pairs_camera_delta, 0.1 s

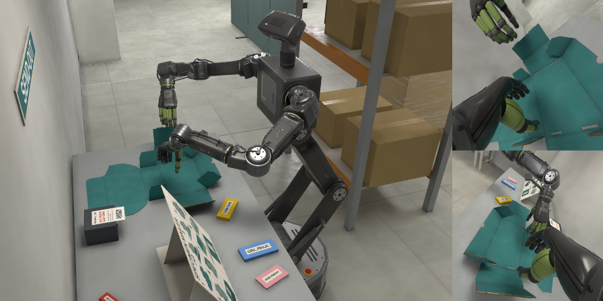R -226 -127 1937, 3 87 50, 8 50 -86, 48, tips 15 16 124, 21 79 125, 4 78 125, -13 76 122, -28 82 110. L -215 56 1818, -8 85 51, 49 49 -73, 65, tips 15 -7 125, 21 -88 126, 4 -86 125, -13 -86 122, -28 -88 109. Base. Camera 1119, -1 -85 -53

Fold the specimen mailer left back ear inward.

R: position x=+3 y=+6 z=-15 rotation rx=+1.1 ry=+0.3 rz=+0.6 grip=+14 thumb thumb_x=+0 thumb_y=-7 thumb_z=+0 index index_x=+0 index_y=+5 index_z=+0 middle middle_x=+0 middle_y=+6 middle_z=+0 ring ring_x=+0 ring_y=+9 ring_z=+0 little little_x=+0 little_y=+6 little_z=-1 | L: position x=-28 y=+15 z=-37 rotation rx=-1.8 ry=+0.1 rz=+5.1 grip=-7 thumb thumb_x=+0 thumb_y=-5 thumb_z=+0 index index_x=+0 index_y=+7 index_z=+0 middle middle_x=+0 middle_y=+5 middle_z=+0 ring ring_x=+0 ring_y=+5 ring_z=+0 little little_x=+0 little_y=+6 little_z=+0 | base forward=+0 left=+0 turn_left=+0.0
